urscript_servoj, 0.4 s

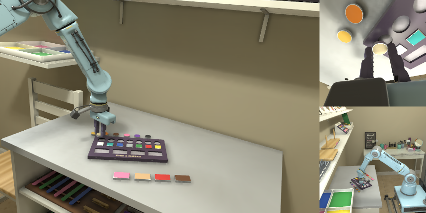R joints 13 49 -12 102 10 35 -35, 544 -194 43, 0 0 -100, -20 -98 0, 24. Torso joints 530. Camera -145 -758 478, 86 39 -34, 45 -89 10
servoj([0.2348, 0.8631, -0.2103, 1.7837, 0.1682, 0.6125, -0.6154])
rq_move(169)
set_torso([0.530])

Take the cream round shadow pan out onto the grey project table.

servoj([0.0757, 0.8462, -0.2189, 1.8301, 0.1988, 0.5832, -0.4824])
rq_move(255)
